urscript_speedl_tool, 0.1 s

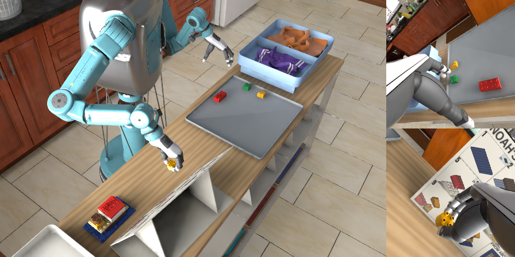R -48 1027 847, 0 100 1, 83 0 -56, 25, tips 15 24 124, 22 65 126, 4 62 125. L 135 966 1403, 0 100 0, -98 0 20, 96, tips 15 12 123, 21 -106 124, 4 -106 125. Base. Camera 1915, 2 71 71, 100 -3 0

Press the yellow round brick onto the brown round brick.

speedl(in_tool([-0.268, -0.065, -0.012, -0.02, 0.00, 0.07]), a=5) # right
rq_move(228) # right
set_thumb([0.000, 0.000, 0.000]) # right
set_index([0.000, 0.000, 0.000]) # right
set_middle([0.000, 0.000, 0.000]) # right
speedl(in_tool([0.000, 0.000, 0.000, 0.00, 0.00, 0.00]), a=5) # left
rq_move(0) # left
set_thumb([0.000, 0.000, 0.000]) # left
set_index([0.000, 0.000, 0.000]) # left
set_middle([0.000, 0.000, 0.000]) # left
set_base([0.000, 0.000, 0.00])
